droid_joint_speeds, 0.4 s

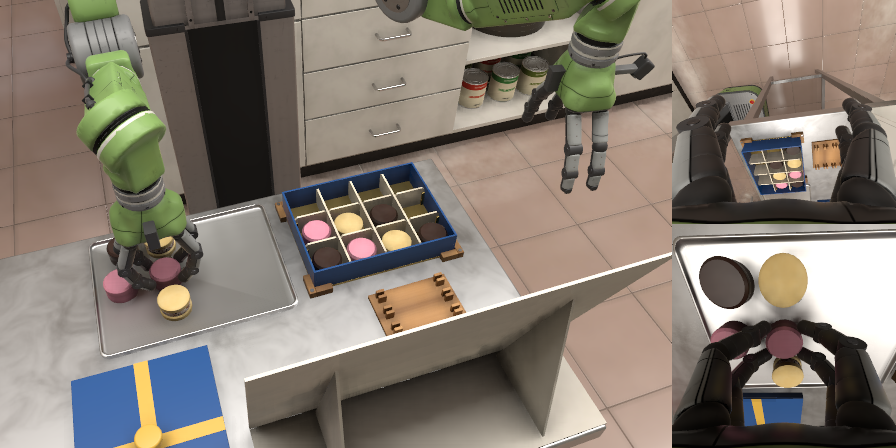R joints -4 -26 54 84 122 146 33, 415 -172 912, 0 0 -100, -5 100 0, 28, tips 18 -21 147, 18 22 147, -18 23 147, -18 -23 147. L joints 29 -13 81 50 74 -164 -142, 447 400 1035, 0 0 -100, 99 -13 0, 126, tips 19 73 147, 18 -74 146, -18 -74 146, -18 74 146. Torso joints 782. Base. Camera 1014 -100 1630, -64 19 -75, 28 96 1

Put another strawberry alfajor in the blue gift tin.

[0.00, -0.02, 0.04, -0.01, -0.03, 0.04, -0.03, 0.94, 0.000, 0.036, -0.015, 0.000, -0.048, -0.020, 0.000, -0.052, -0.021, 0.000, 0.050, -0.020, 0.00, 0.00, 0.00, 0.00, 0.00, 0.00, 0.00, 0.00, 0.000, 0.000, 0.000, 0.000, 0.000, 0.000, 0.000, 0.000, 0.000, 0.000, 0.000, 0.000, 0.000, 0.000, 0.000, 0.000]
